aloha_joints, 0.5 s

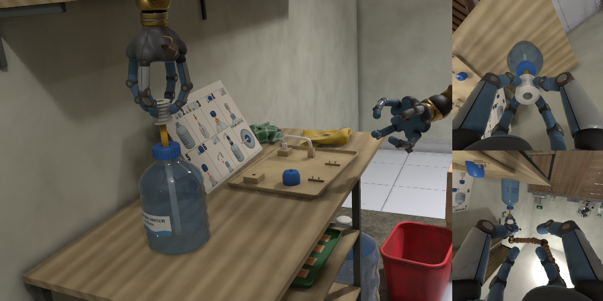R joints -64 -47 24 102 146 -48 173, 323 -59 165, 28 96 3, -76 20 62, 60, tips 0 -40 179, 40 0 179, 0 39 179, -40 0 179. L joints 73 82 -94 100 78 -82 -47, 661 502 356, 10 1 -100, -25 97 -2, 42, tips 0 30 178, 31 0 178, 0 -32 178, -31 0 178. Torso joints 557. Camera -125 1329 615, 56 -76 -32, -82 -56 -10
[1.280, 1.423, -1.648, 1.751, 1.358, -1.437, -0.827, 0.22, 0.000, 0.030, 0.178, 0.031, 0.000, 0.178, 0.000, -0.032, 0.178, -0.031, 0.000, 0.178, -1.125, -0.819, 0.420, 1.778, 2.550, -0.838, 3.011, 0.31, 0.000, -0.040, 0.179, 0.040, 0.000, 0.179, 0.000, 0.039, 0.179, -0.040, 0.000, 0.179, 0.557]

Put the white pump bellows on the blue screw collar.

[1.280, 1.403, -1.662, 1.744, 1.336, -1.425, -0.830, 0.14, 0.000, 0.016, 0.172, 0.010, 0.002, 0.167, -0.002, -0.011, 0.168, -0.011, -0.001, 0.168, -1.125, -0.819, 0.420, 1.778, 2.550, -0.839, 3.011, 0.30, 0.000, -0.040, 0.179, 0.040, 0.001, 0.179, 0.000, 0.039, 0.179, -0.040, 0.000, 0.179, 0.557]
